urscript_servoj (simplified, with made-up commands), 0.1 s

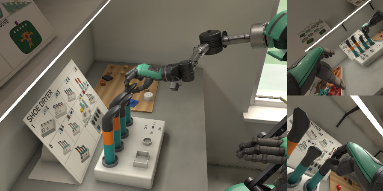R joints 69 50 -67 101 -1 -83 84, 654 -317 225, 50 -36 -79, 65 -45 61, 15, tips 14 31 124, 24 61 125, 6 61 126, -10 42 56, -22 42 51. L joints 32 43 5 105 91 -65 -33, 553 245 312, 41 -46 -79, -52 59 -62, 96, tips 15 12 123, 21 -106 124, 4 -106 125, -13 -107 122, -28 -104 102. Torso joints 249. Base. Camera 988 580 806, -33 -77 -54, -92 39 1
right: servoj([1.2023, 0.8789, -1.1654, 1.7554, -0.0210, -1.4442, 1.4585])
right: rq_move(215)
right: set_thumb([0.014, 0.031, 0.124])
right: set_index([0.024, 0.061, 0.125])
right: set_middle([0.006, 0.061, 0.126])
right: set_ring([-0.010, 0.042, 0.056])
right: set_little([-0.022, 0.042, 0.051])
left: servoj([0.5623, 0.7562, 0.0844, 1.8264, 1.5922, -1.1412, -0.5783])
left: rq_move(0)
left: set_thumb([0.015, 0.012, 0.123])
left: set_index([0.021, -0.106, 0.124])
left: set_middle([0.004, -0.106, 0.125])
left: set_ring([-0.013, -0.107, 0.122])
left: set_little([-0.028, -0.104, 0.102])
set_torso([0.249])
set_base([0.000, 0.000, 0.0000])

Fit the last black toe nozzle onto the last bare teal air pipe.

right: servoj([1.1941, 0.8792, -1.1674, 1.7521, -0.0280, -1.4389, 1.4659])
right: rq_move(254)
right: set_thumb([0.015, 0.052, 0.117])
right: set_index([0.023, 0.053, 0.122])
right: set_middle([0.006, 0.051, 0.121])
right: set_ring([-0.010, 0.043, 0.056])
right: set_little([-0.021, 0.042, 0.051])
